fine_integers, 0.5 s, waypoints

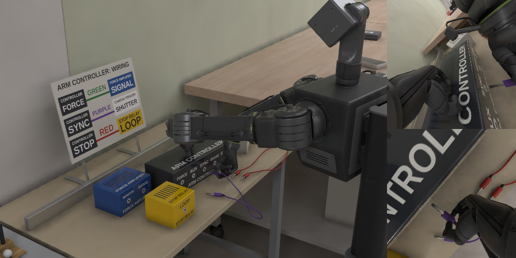R 529 12 858, -11 86 -50, 4 -50 -87, 3, tips 15 27 91, 16 47 90, 6 38 53, -9 36 47, -19 35 43. L 643 40 919, 8 -11 -99, -55 82 -13, 14, tips 14 -21 90, 14 -58 91, 5 -37 62, -8 -34 56, -18 -33 50. Base. Camera -608 1172 1736, 68 -62 -39, -68 -73 -1
52923,1193,85833,-20886,-1007,893,309,1531,2699,9061,1559,4732,9039,565,3803,5294,-894,3579,4694,-1860,3520,4263,64284,3993,91949,-8974,29610,-1955,1371,1423,-2118,9048,1422,-5800,9144,547,-3698,6207,-826,-3382,5596,-1789,-3313,4982,0,0,0

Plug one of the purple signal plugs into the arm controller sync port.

54737,1457,85775,-20871,-883,910,0,1730,4199,8361,1859,3432,8239,566,3811,5297,-912,3603,4688,-1829,3521,4259,64255,3971,91016,-8933,29639,-2057,1965,1423,-1516,9448,1399,-5758,9178,546,-3698,6198,-832,-3369,5637,-1768,-3319,4979,-1,-9,0
